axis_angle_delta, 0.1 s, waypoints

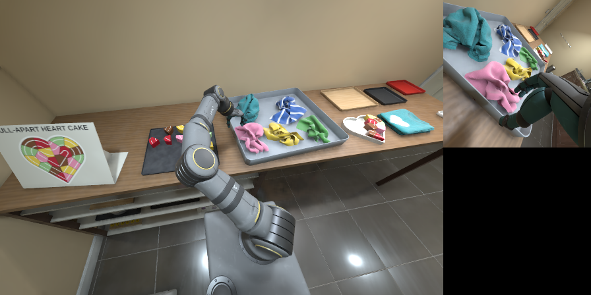R 538 -16 168, 1 0 -100, 11 -99 0, 53, tips 13 7 105, 17 73 106, 3 72 105. Base. Head -10 52. Camera 14 148 677, 61 -11 -79, -17 -98 0

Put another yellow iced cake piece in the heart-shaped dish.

position: 0.0 -0.1 0.0; rotation: 0.24 0.39 0.89 0.4; thumb: 0.0 0.0 0.0; index: 0.0 0.0 0.0
base: 0.1 2.5 0.0
